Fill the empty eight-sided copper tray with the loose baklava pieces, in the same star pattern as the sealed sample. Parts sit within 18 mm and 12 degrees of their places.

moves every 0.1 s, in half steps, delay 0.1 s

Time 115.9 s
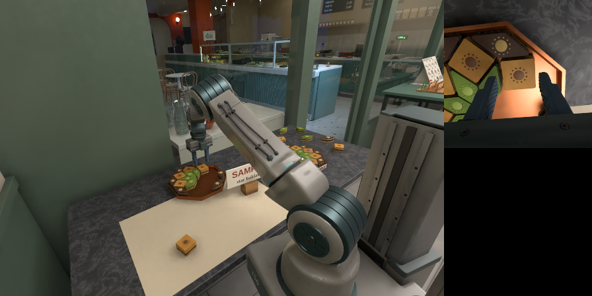C526 R468626467500600500583500556049e492534390

R440450434500482500500
R431468425500484500500
R428492422498484499500
R434512427498484499500
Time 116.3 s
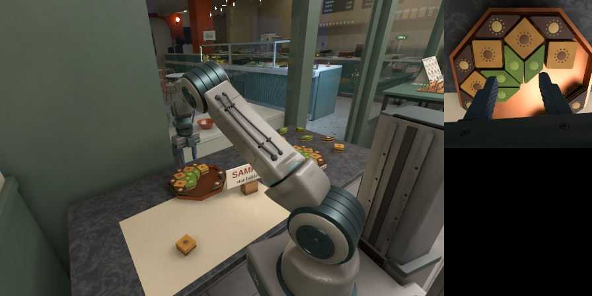C526 R455617452500600500576500565049e489525380

R451526447500486500500
R470530466500492500500
R486520484500496500500
R494508495
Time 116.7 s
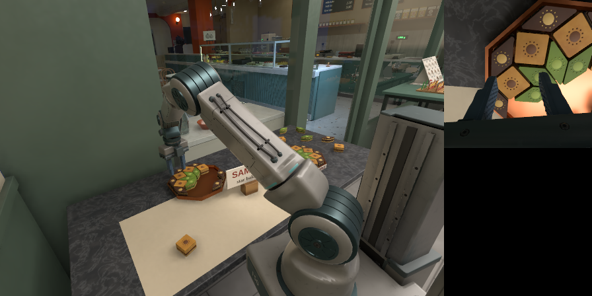C526 R446622442500600500570500571049e485525373

hold
hold
B499500501
B492500508
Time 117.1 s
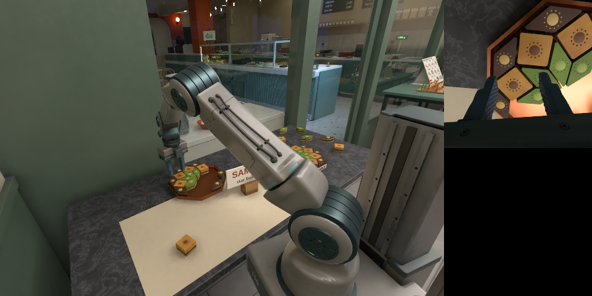C526 R446623442500600500570500572049e484525373

B479500520
R503498499 B464499535
R503498499 B452498547
B444497555
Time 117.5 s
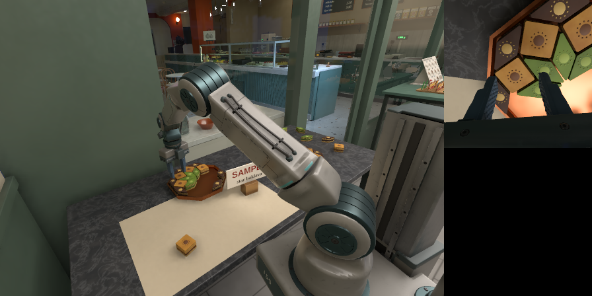C526 R448623438500600500565500576049e490525372

B441497556
R500500500 B443497554
B448498548
B458498540
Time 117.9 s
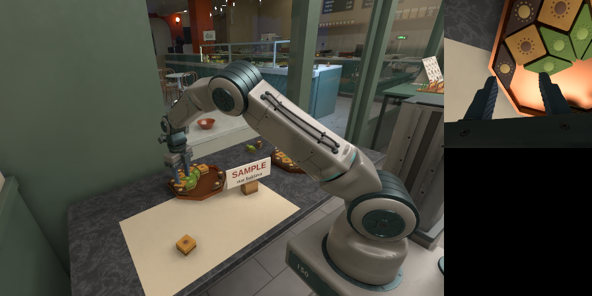C526 R454623428500600500551500586049e506525370

R500500500 B471499527
B486499512
R499502502 B495500497
B495500487
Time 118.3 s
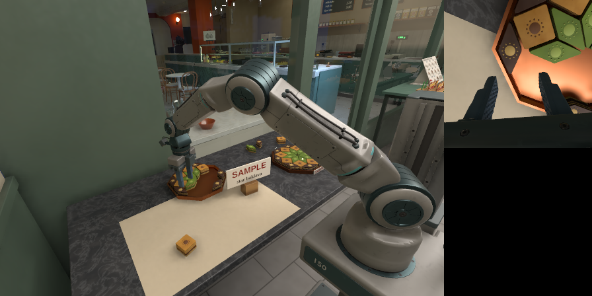C526 R458623424500600500545500589049e515525370

B489500477
B482500468
R504498502 B476500459
B471501451
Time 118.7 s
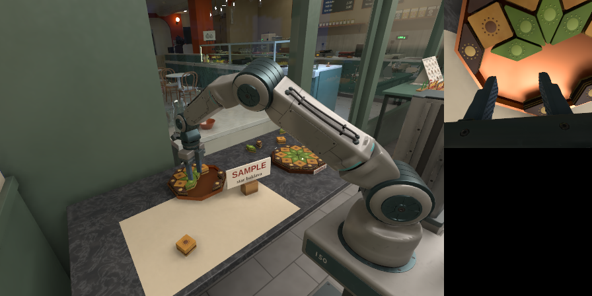C526 R468623437500600500551500586049e520525378

B466501443
R501500503 B462502435
R501500503 B459502429
B456503423
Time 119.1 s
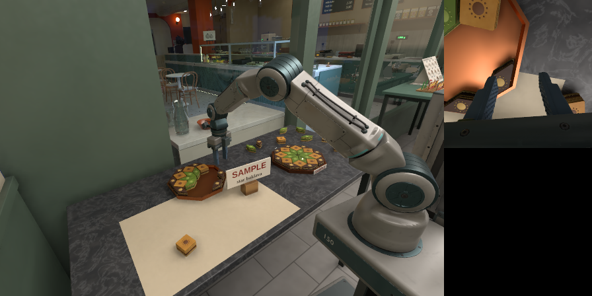C526 R497623466500600500565500576049e537525397

B454504420
R503498499 B452504417
B450504417
B450504417
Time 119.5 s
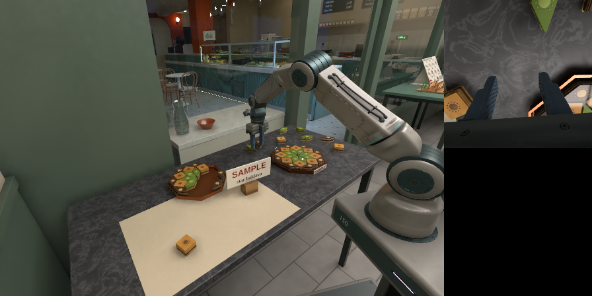C526 R543623498500600500581500559049e565525421

B450504416
B451504418
B453504422
B455504426
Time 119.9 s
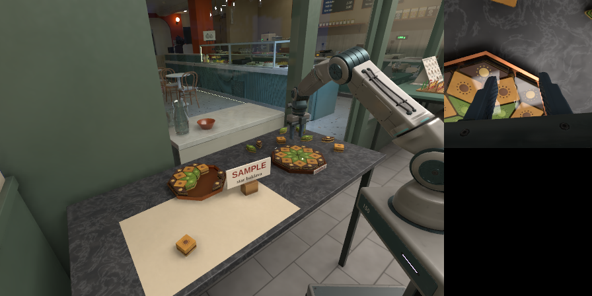C526 R599623518500600500593500537049e601525438

B458504432
R498500499 B462503439
B466503446
B470502453
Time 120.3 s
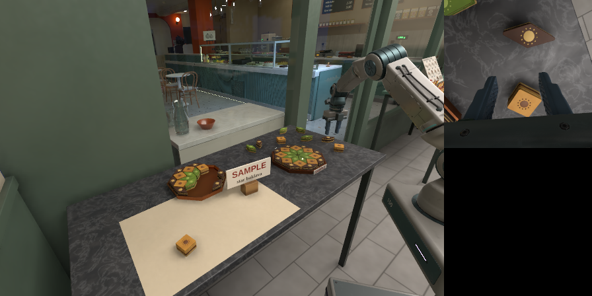C526 R647623523500600500598500518049e635525445

R498500499 B475502461
B481502470
B486501478
R496500500 B492501487
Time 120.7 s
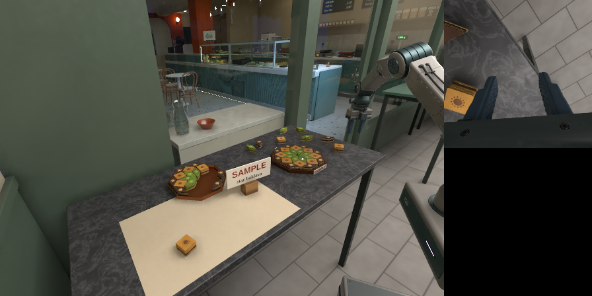C526 R674623522500600500600500506049e655525446

B498501493
B507501488
B517501474
B528500455
